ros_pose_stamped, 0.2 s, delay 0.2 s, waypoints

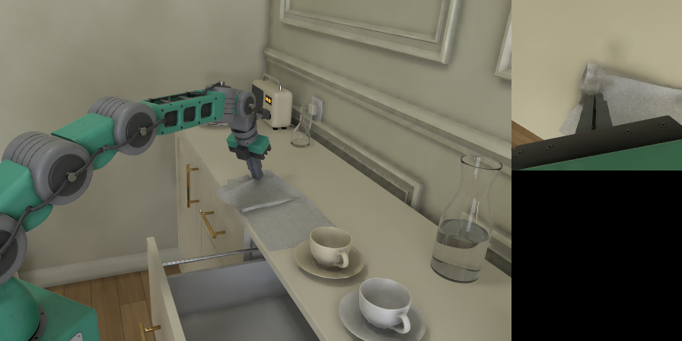R 829 -118 888, 43 -6 -90, -13 -99 0, 2. Camera -287 -602 1418, 84 37 -39, 42 -91 4
pose: {position: {x: 0.8290, y: -0.1184, z: 0.8883}, orientation: {x: 0.973, y: -0.062, z: 0.221, w: 0.015}}
gripper: {position: 0.0021}

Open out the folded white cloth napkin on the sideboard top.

pose: {position: {x: 0.8351, y: -0.1203, z: 0.9062}, orientation: {x: 0.969, y: -0.077, z: 0.233, w: 0.018}}
gripper: {position: 0.0053}
